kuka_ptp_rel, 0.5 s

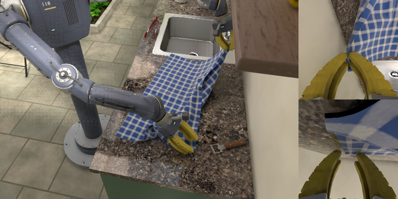R joints 70 -9 -73 34 -145 40 11, 885 156 25, 68 38 -62, -49 87 0, 41. L joints 89 69 -83 90 97 -94 -12, 655 596 187, 40 21 -89, -79 -42 -45, 1. Camera 1191 -277 837, -55 40 -73, 59 81 0

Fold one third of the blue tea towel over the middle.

R: PTP_REL {A1 -0.33, A2 -0.56, A3 0.37, A4 -1.54, A5 0.89, A6 -1.21, A7 -0.93}
R: GRIP(39.9)
L: GRIP(0.7)
